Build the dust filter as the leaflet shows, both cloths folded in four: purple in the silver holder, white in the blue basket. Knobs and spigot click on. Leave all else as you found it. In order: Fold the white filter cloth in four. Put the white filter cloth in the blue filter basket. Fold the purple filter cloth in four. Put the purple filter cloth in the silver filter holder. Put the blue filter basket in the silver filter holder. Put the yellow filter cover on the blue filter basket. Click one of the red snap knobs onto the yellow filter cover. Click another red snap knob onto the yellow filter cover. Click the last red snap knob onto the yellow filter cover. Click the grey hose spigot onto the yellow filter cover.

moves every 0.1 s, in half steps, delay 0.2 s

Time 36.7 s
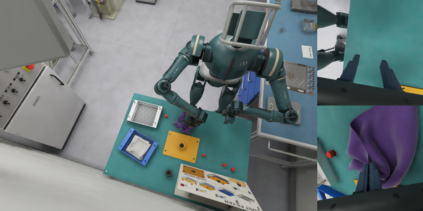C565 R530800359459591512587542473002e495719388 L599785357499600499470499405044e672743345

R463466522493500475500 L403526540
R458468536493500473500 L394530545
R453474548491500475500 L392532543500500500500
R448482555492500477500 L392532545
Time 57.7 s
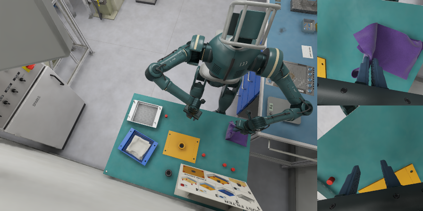C565 R541786365499600499580500439044e485697400 L614787338473596510590529467007e699743359

L555544479506498523500
L547544483505500517500
L538544486505500511500
L532538487504500507500
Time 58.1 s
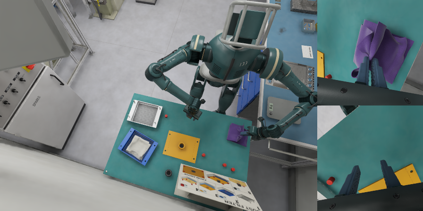C565 R541786365499600499580500439044e485697400 L626795333453587516582550470007e711739370

L519524493501500504500
hold
hold
hold
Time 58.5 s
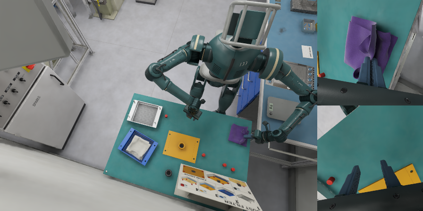C565 R541786365499600499580500439044e485697400 L633802331447583519578556472003e713740373

hold
L500500500501500502540
L500500500501500502540
L500500500500500500535
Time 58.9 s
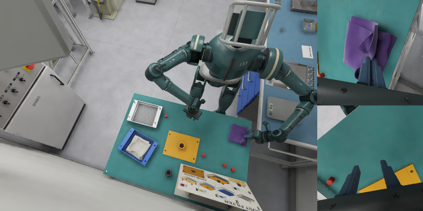C565 R541786365499600499580500439044e485697400 L633803331448583518578555471003e713740373

hold
hold
hold
R504500499 L502500499499500498500
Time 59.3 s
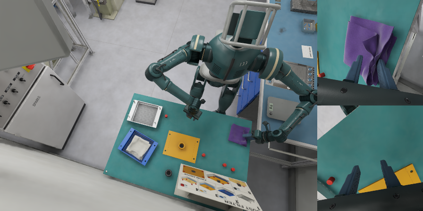C565 R541786365499600499580500439044e485697400 L633803331447583518578556471036e713740373

R527504491499496498500 L507502496497500490500
R555508479499494498500 L517504493492500479500
R583514470498490499500 L528508490489500466500
R602516463497488497500 L538508488484500457500
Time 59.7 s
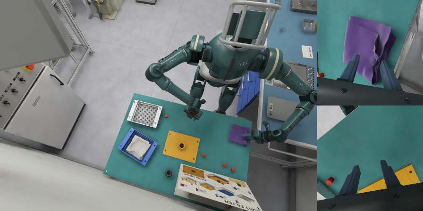C565 R543786364500600499580500440044e486698399 L633803331449584518579554471044e713740373

R613518459497486497500e587518429 L543504484483500451500
R617518456497486495500e593518436 L545494484482500449500
R617518458497486495500 L541464483484500457500
R617518458497486495500 L533436483488504470500
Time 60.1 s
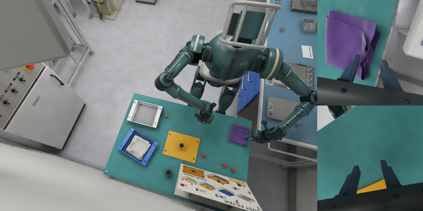C565 R563789357501600498585498447044e500701385 L640804328476597508591526467044e711739370

R617518458497486495500 L528434474493522483500
R617518456497486495500 L526450464498544494500
R614518455497486495500 L526462456499554498500
R608520457497486497500 L528466451500556500500
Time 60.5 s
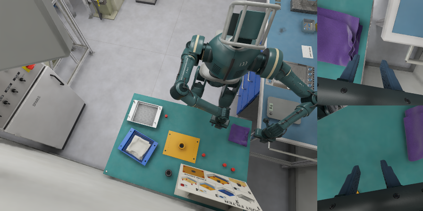C565 R587793348505600496590494456044e521708374 L648794324499600499592501460044e710736367

R588534466499490496500 L527470453500552500500
R560548478499494496500 L524474458500546500500
R527558486498496499500 L518480466500536500500
R507554494 L512484476500528500500e498488494
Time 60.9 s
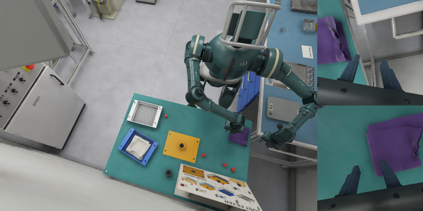C565 R610798339508600496593491464044e542717371 L653786314499600500570500428044e709733364

R499534498 L507492488
hold
L500500500500500500500
hold
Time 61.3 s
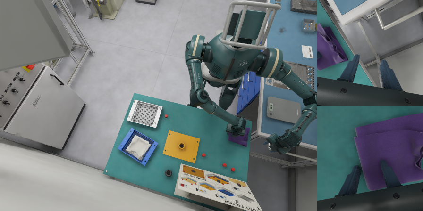C565 R613807338508600496594491466044e547724371 L656783309499600500554501416044e709731363

R502506499499500498460 L499500498
R509506495499500498460
R519506493499500498460
R527506491
R528504490
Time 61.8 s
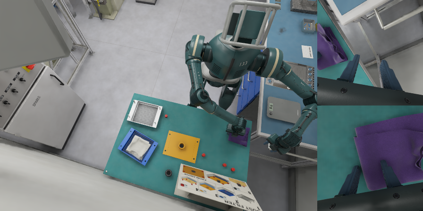C565 R613807338507600496594492466045e548724372 L656783309499600500554500416044e709731363

R521504492499500496490
R510504497499500496490
R506504498499500496490
R504504499499500498490
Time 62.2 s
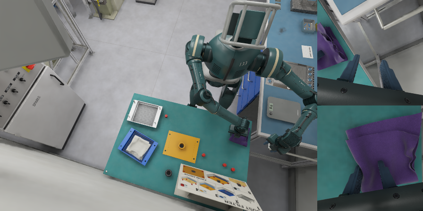C565 R617807336507600496594492466034e552725372 L656783309499600500554500416044e709731363

R500504500500500500490
R498504501500500500490
R496504501500500500492
R496504501500500500493
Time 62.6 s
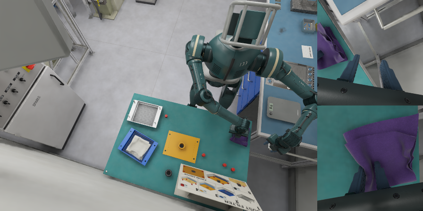C565 R618807336509600495594490466016e553725372 L656783309499600500554501416044e709731363

R496506499501500502495
R496506499501500502495
hold
hold
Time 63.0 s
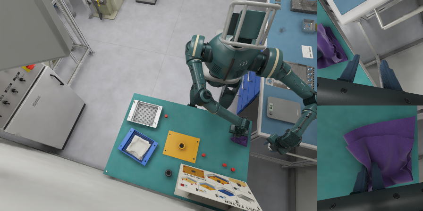C565 R618807336509599495594490466008e552725372 L656783309499600500554500416044e709731363

hold
R496476499502502506500
R498446499505504509500
R498420499506506513500
R494410500506508513500
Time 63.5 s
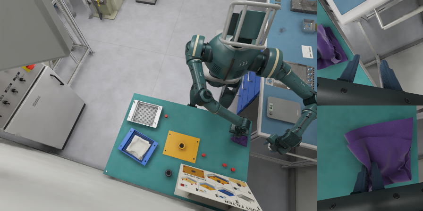C565 R618804336507600496593492465007e552724372 L656783309499600500554501416044e709731363

R484400502505514509500
R472392503503520503500
R456390506501524502500e450424499
R440396510500526500500e431422506
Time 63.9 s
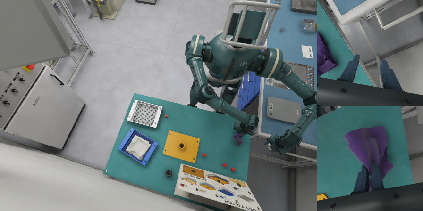C565 R616785336500600499591500458007e553713371 L656783309499600500554501416044e709731363

R416422512497530495500
R394450514493532489500
R379476513490534486500
R374492515490532486500
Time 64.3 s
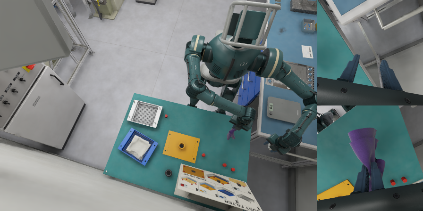C565 R602766339501600497580497441007e538698372 L656783309499600500554501416044e709731363

R374500515491532488500
R374500515489532490500
R374498515487532491500
R376496516487530491500e395498586
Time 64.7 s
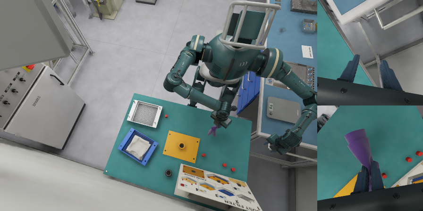C565 R576764342509599487564484424007e509694381 L656783309499600500554501416044e709731363

R376498516487530491500e405500594
R376498516488530493500
R374496517486530493500
R372496516486532495500
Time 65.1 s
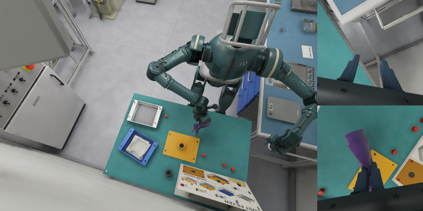C565 R550763345512596475544472415006e486694399 L656783309499600500554501416044e709731363

R370496516484532496500
R370496516484532496500
R372496516485530498500e467528610
R371496514485530498500e478524605
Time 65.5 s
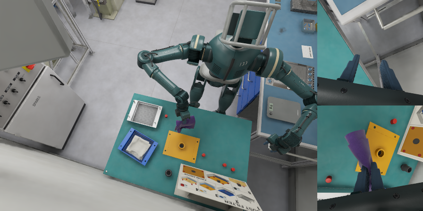C565 R523762349509592462523461411006e472699423 L656783309499600500554501416044e709731363

R369494514484532500500
R368494517484532500500
R370494516484532500500
R370494516484532502500
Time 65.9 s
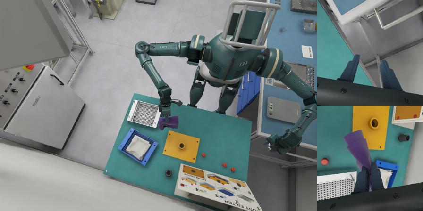C565 R496761352500587451502451413006e467705446 L656783309499600500554501416044e709731363

R372496516485532504500
R374502515485530504500
R388526515483524505500
R407554515483516505500
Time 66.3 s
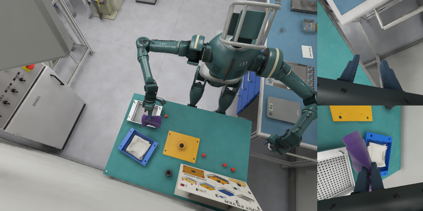C565 R470760356487581442484441421006e467711461 L656783309499600500554501416044e709731363

R437562511485508504500
R462554506488502503500
R486532502
R496512501
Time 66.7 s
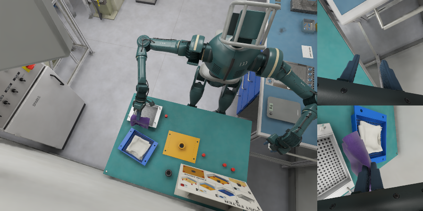C565 R452770359479573435478432430005e469713467 L656783309499600500554501416044e709731363

hold
hold
hold
hold
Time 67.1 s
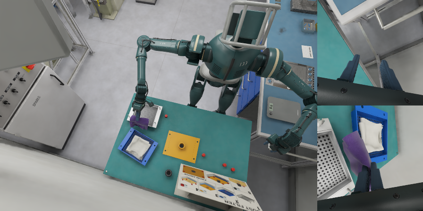C565 R451773359479572434479431431005e469714467 L656783309499600500554501416044e709731363

hold
hold
hold
hold
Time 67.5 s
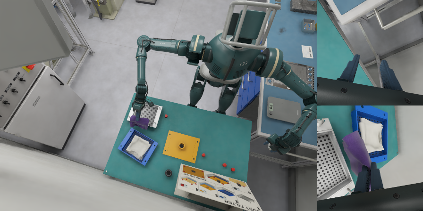C565 R451773359479572434479431431005e469714467 L656783309499600500554501416044e709731363

hold
hold
hold
hold
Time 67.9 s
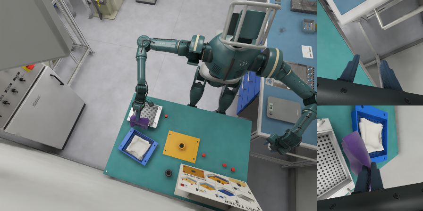C565 R451773359479572434479431431005e469714467 L656783309499600500554501416044e709731363

R508510523502502499500
R514522546504502499500
R519532565506500498500e518514553
R522538567507500496500e521518554
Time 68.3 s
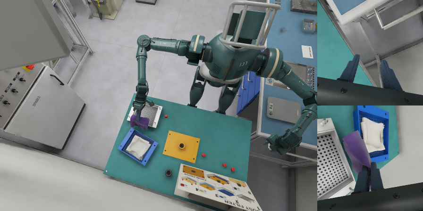C565 R452774362478573435478432430005e469714468 L656783309499600500554501416044e709731363

R519552557509500495500
R514562546512500497500
R513564542512500497500
R513556540512500497500
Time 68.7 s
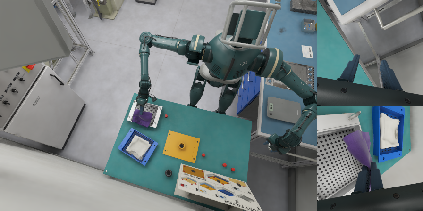C565 R456784374480577439477436427005e472717478 L656783309499600500554501416044e709731363

R513550542511500495500
R514544544511500495500
R513540542510502497500e502492508
R512534536508502498500e499486502
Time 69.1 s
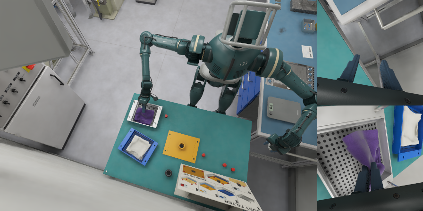C565 R459795383482582446476443422005e473716479 L656783309499600500554501416044e709731363

R508520521506500498500e499492498
R502508508
hold
hold
